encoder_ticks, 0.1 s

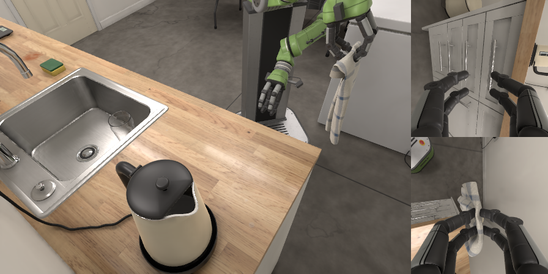R joints -7 11 72 51 138 146 93, 605 -67 1151, 31 30 -90, 64 64 43, 0, tips 19 -9 144, 18 6 143, -18 9 144, -18 -8 144. L joints -56 -10 10 91 147 45 14, 415 -194 840, 63 -53 -57, 44 -37 82, 39, tips 18 28 147, 18 -28 147, -18 -28 147, -18 28 147. Torso joints 762. Camera 1114 -477 1511, -67 4 -74, 15 98 -9
1967,2168,2867,2625,3618,3705,3106,0,19,-9,144,18,6,143,-18,9,144,-18,-8,144,1413,1932,2167,3080,3724,2560,2208,39,18,28,147,18,-28,147,-18,-28,147,-18,28,147,762

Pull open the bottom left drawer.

1967,2171,2874,2616,3616,3709,3103,0,18,12,132,18,-21,126,-18,-20,126,-18,22,125,1413,1930,2168,3090,3725,2569,2201,40,18,28,147,18,-28,147,-18,-28,147,-18,28,147,745
